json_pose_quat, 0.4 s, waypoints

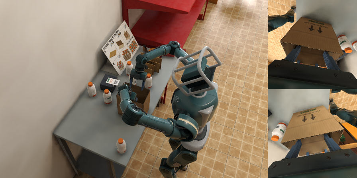R 442 -82 1102, 0 42 -91, -100 0 0, 77. L 442 25 1101, 0 -42 -91, 100 0 0, 77. Base. Camera 15 924 2432, 26 -57 -78, -92 -39 -1
{"right": {"position": [0.442, -0.082, 1.102], "rotation": [0.153, -0.691, 0.690, 0.155], "gripper": 0.077}, "left": {"position": [0.442, 0.025, 1.101], "rotation": [0.152, 0.690, 0.690, -0.154], "gripper": 0.077}, "base": [0.000, 0.000, 0.000]}

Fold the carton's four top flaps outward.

{"right": {"position": [0.442, -0.098, 1.098], "rotation": [0.153, -0.690, 0.690, 0.155]}, "left": {"position": [0.441, 0.042, 1.097], "rotation": [0.153, 0.690, 0.691, -0.154]}}
